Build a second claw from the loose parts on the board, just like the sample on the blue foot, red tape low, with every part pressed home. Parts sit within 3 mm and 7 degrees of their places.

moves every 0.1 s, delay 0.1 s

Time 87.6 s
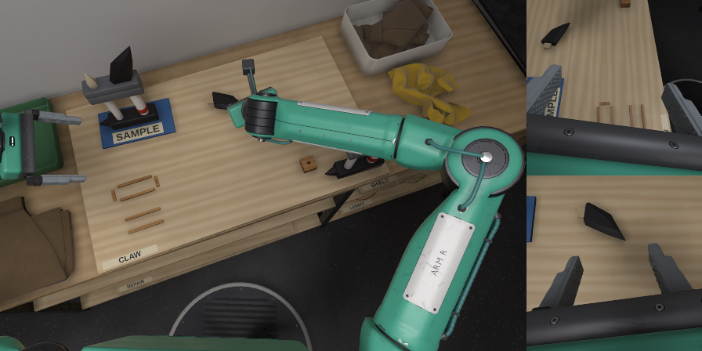C570 R490699372477578559588491547072e584628302 L412667323576561522519511402110e321670241

R488534528497472501500
R489534528497472501500
R489534528496472501497
R490535527496472500500
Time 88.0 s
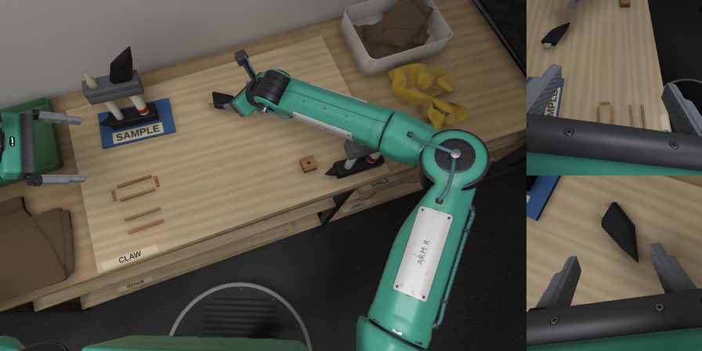C570 R483713384456580541562494579077e581642307 L412667323576561522519511402110e321670240

R490535526497472500500
R491532524497474501500
R493525519498479501500
R495517512499485500500
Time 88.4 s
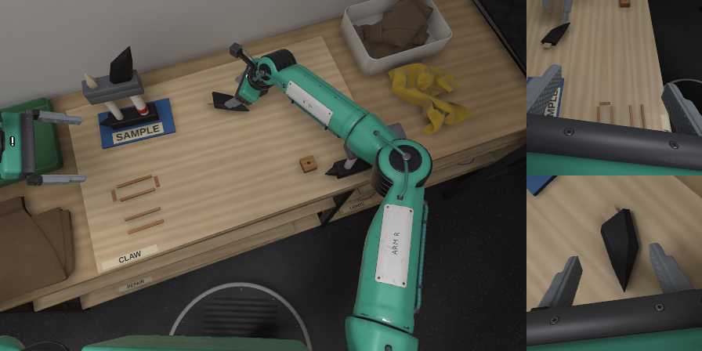C570 R479727395445582516527500596074e568664313 L412667324576561522519511402110e321670240

R498508505500492500500
hold
hold
hold
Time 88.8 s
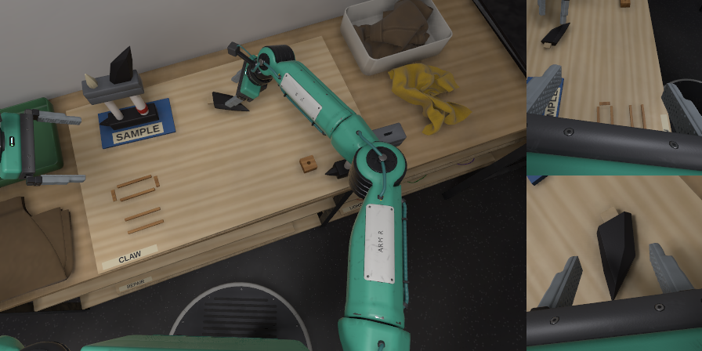C570 R478731397443582510517500599074e559671314 L412667323576561522519511402110e321670240

R500507499
R499515500500501500500
R496520500
R494520500501501500500
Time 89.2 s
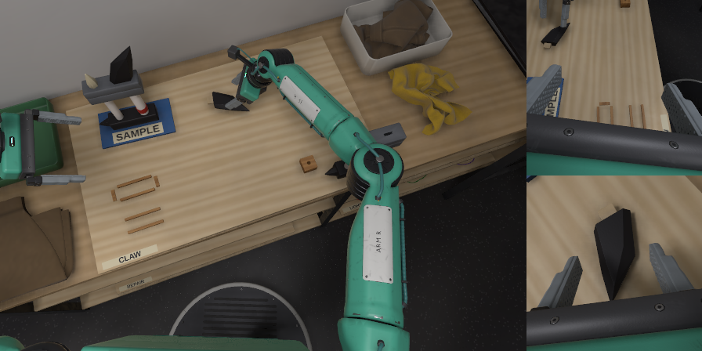C570 R477735398444582510518500598074e558673314 L412667323576561522519511402110e321670240

R491519501
R491518501
R490515501
R493512500
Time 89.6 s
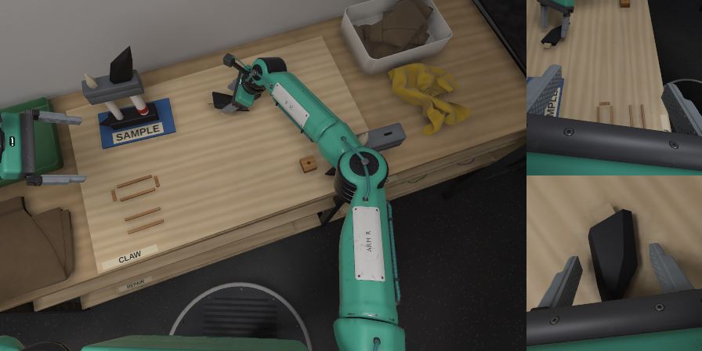C570 R473743398444582511519500598074e552678314 L412667323576561522519511402110e321670240

R495506499
hold
hold
R502499499500500500460
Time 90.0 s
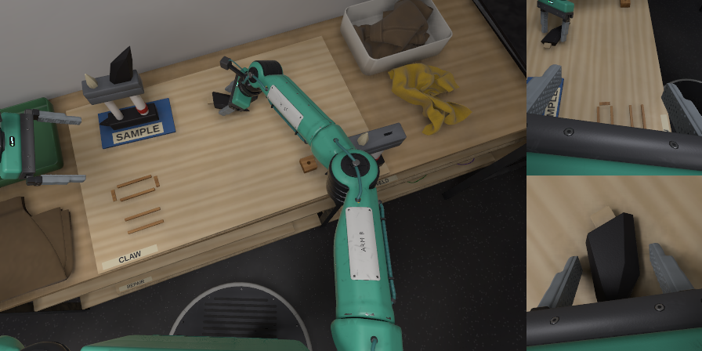C570 R471746399444582511519500598074e548680314 L412667323576561522519511402110e321670240

R501499499500500500460
R501499498500500500460
R501499498500500500460
R501499499500500500490
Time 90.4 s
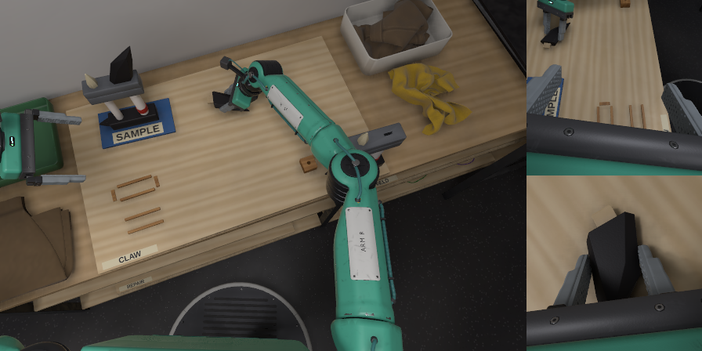C570 R471746399444582511519500598051e548680314 L412667323576561522519511402110e321670240

R501499499500500500490
R501499499500500500490
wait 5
R501499498
R501498498
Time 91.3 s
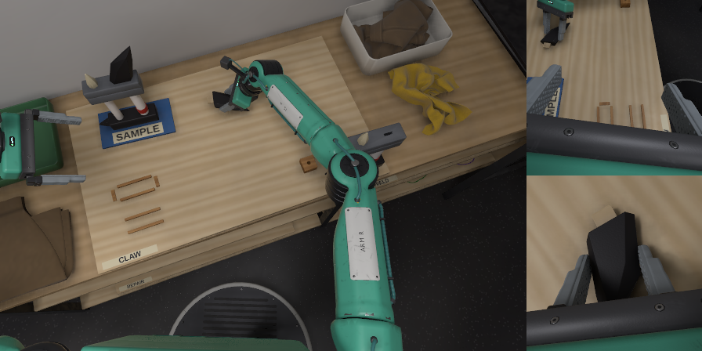C570 R471746399444582511518500598051e548680314 L412667323576561522519511402110e321670240

hold
R501498498
hold
hold
R501488498
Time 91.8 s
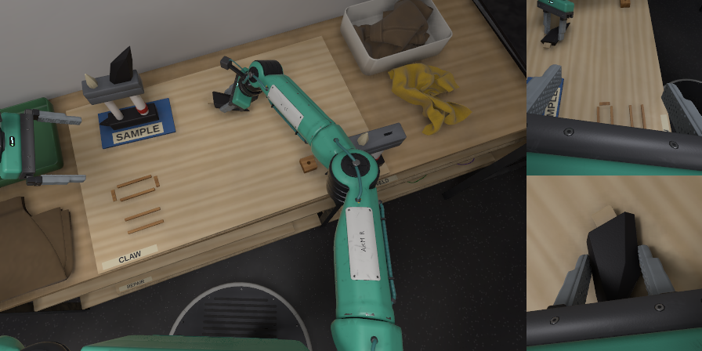C570 R471746399444582511519500598051e548680314 L412667323576561522519511402110e321670240

R501477498
R505465496503498500500
R510460493505496500500
R517453490509492500500
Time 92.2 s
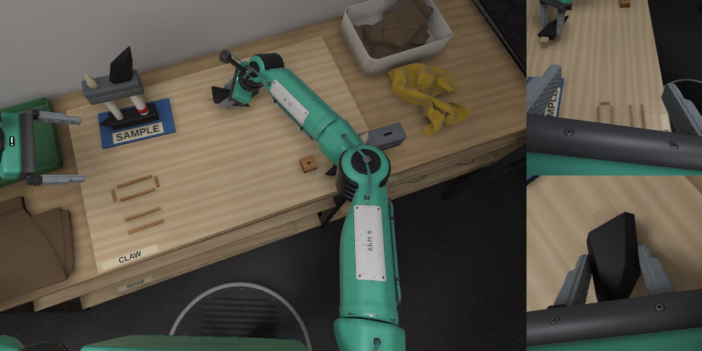C570 R472736398444582512517497599051e553675314 L412667323576561522519511402110e321670240

R521451487512489500500
R525450485514488500500
R526451484515488500500e542476488 Le501501503
R528452483515488499500
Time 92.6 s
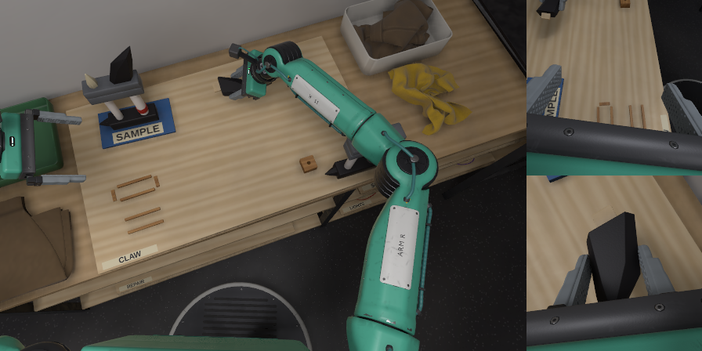C570 R480719394442580517504482598051e570665312 L412667323576561522519511402110e321670240

R529455482515488498500
R531459480515488498500
R533461480515489497500
R534464479515489496500
